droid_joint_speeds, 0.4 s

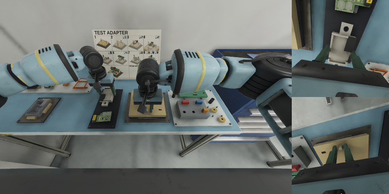R joints 119 15 -95 102 -89 85 -94, 443 -8 911, 0 0 -100, 0 100 0, 22. L joints 116 39 -92 90 89 -87 52, 556 213 903, 0 0 -100, 0 100 0, 64. Torso joints 403. Base. Head 0 50. Camera 192 0 1304, 64 0 -77, 0 -100 0

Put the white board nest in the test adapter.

[0.10, 0.35, 0.01, 0.15, 0.10, 0.03, 0.51, 0.73, 0.24, -0.09, 0.10, 0.00, 0.19, -0.26, -0.27, 0.50, 0.003, 0.000, 0.000, 0.000, 0.00, 0.00]
